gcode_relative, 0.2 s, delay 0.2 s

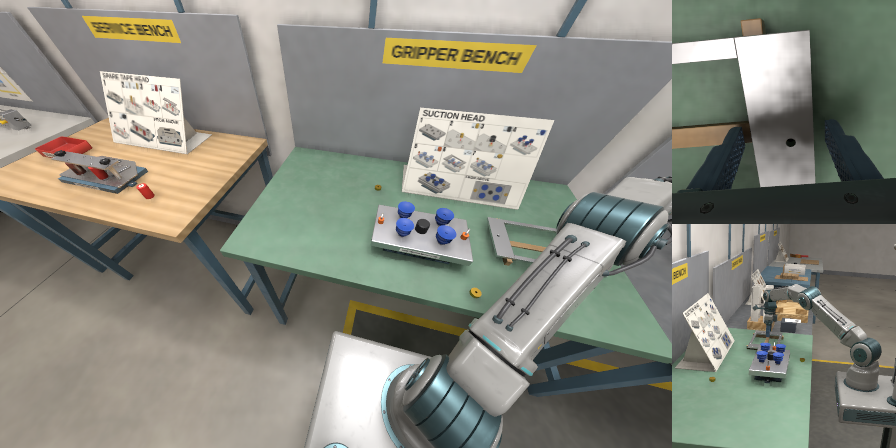R 554 -460 25, 0 0 -100, -1 -100 0, 68. Base. Head 14 49. Camera -1 169 589, 64 16 -75, 25 -97 0

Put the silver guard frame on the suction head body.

G91 G1 X0.4 Y-0.2 Z-0.3 A0.0 B0.0 C0.0 S27.8
